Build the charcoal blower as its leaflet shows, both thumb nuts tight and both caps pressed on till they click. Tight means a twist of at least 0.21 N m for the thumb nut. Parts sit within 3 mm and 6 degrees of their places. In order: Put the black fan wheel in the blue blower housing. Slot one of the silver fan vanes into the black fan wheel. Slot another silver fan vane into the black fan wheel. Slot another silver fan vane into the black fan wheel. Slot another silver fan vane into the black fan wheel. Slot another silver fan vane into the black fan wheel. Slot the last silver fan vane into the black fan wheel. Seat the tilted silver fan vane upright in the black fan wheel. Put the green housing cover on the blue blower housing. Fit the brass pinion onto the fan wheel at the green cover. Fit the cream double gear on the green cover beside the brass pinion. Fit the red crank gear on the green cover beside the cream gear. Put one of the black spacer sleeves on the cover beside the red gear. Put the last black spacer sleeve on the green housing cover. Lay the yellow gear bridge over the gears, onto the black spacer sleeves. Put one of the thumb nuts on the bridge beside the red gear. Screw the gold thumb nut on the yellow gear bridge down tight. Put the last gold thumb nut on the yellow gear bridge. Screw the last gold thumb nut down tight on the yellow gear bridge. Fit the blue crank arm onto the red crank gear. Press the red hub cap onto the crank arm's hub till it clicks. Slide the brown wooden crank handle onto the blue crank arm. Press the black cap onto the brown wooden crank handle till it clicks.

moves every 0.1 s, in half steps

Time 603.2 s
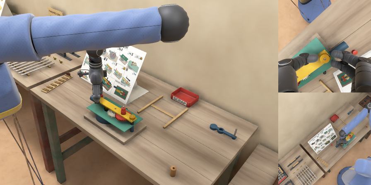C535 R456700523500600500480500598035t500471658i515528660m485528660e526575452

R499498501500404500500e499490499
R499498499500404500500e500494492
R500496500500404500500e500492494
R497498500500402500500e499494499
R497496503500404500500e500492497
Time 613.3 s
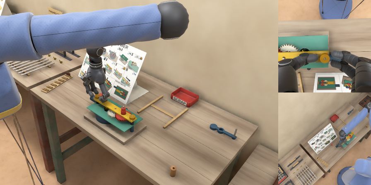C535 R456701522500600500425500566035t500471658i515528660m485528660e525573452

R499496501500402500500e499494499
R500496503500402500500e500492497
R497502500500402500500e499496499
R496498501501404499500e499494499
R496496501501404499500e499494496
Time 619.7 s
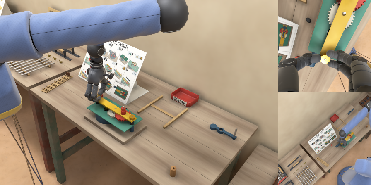C535 R456700523499600500462500408015t500479658i515514660m485518660e524568454

R496498501500508500500
R496498501500510497500t500512494i500493496m500487493
R496498501500510497500
R494498503500508500500
R496498501500508500500
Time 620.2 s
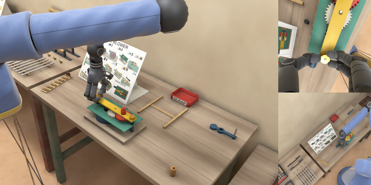C535 R456700523499600500455500411015t500479658i515514659m485519660e524569454

R496498501500508500500
hold
R494498503500504500500
hold
R494496503500504497500
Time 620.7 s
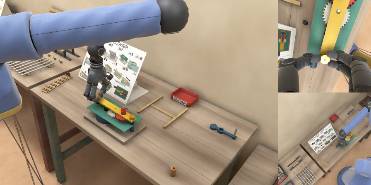C535 R456700522499600500451500413014t500479658i515513659m485519660e525569453

R494496503500504497500
R494498503500504500500
R494498503500504500500
R494498503500504500500
R494498503499504499500e500496503
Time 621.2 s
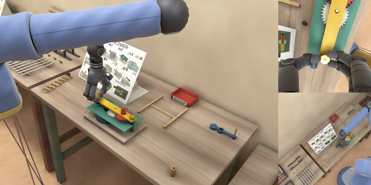C535 R457700522499600500448500414014t500479658i515513659m485519660e525569453

R496496504499504499500
R496496504500504500500
R494498503500504500500i500495497m500485492
hold
R494496503500504497500
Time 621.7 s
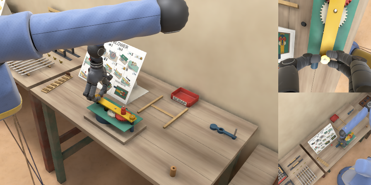C535 R457701522499600500446499416014t500479658i515513659m485519660e524569454

hold
R496498504500504500500
R496498504500504500500
R494496503500508500500
R493496504500508500500
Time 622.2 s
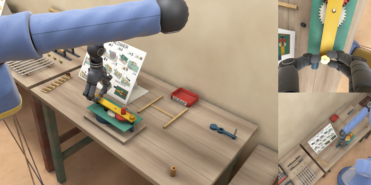C535 R457700522499600500443500418014t500480658i515513659m485519660e525569453

R494496505500508500500
hold
R496496504499504499500
R496496504499504499500
R494496505500504500500
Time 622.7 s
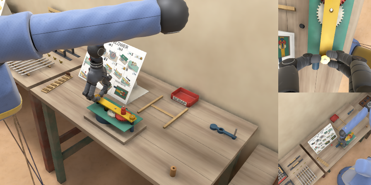C535 R457700522499600500439499421014t500480658i515513659m485519660e525569454

R496496504501504499500
R496496504501504499500
R496496504499504499500
R496496504499506499500
hold
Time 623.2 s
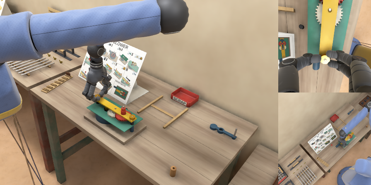C535 R457700522500600500437500423014t500480658i515513659m485519660e525569454

R494496505500504500500
R496496504500504500500
R496496504500506500500
R496496504500510500500
R496496504500512500500
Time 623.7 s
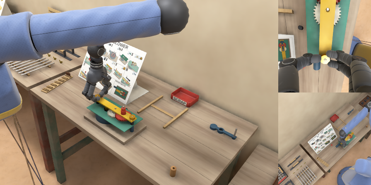C535 R457700522499600500433499426014t500480658i515513659m485519660e525569453

R496496504499510499500
R496496504499510499500
R496496504501510499500
R496496504501510499500
R494496503500510500500
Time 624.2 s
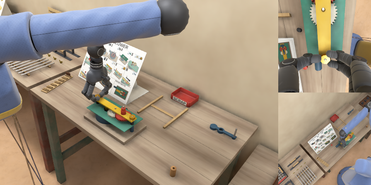C535 R457700522500600500427500431013t500480658i515513659m485519660e525570453

R496496504499508499500t500510495i500496498m500485492
R496496504499506499500
R496496504500504500500e500496497
R494496503500504500500
R496496501500504500500
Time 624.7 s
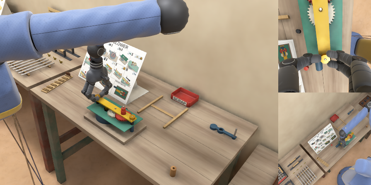C535 R456700522499600500424500435013t500480658i515514659m485518659e525569453

R496498501500504500500
R496498501500504500500
R494496503500504500500
R496496504500504500500
R497498500500500500500
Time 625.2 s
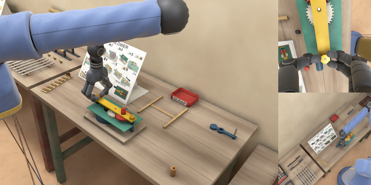C535 R456700522499600500422499437013t500480658i515514659m485518659e525569453

hold
hold
hold
hold
R497498500500504500500
R497498500500506500500
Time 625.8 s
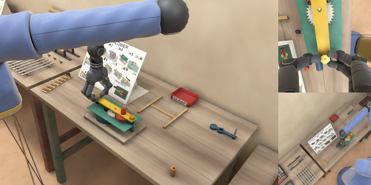C535 R456700522499600500423499437013t500480658i515514659m485518659e525570453

R497498500500508500500
R497498500499510499500
R497498500499510499500
R497498500500508500500
R497498500500506500500
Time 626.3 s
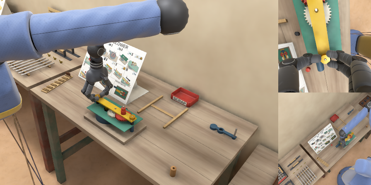C535 R456701522499600500419499441013t500480658i515513659m485518659e525570453

R497498500500500500500
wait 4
Rt500508496i500497499m500490495
Rt500502499i500499500m500497499
Rt500499500i500501500m500501500
Rt500498500i500502500m500502500
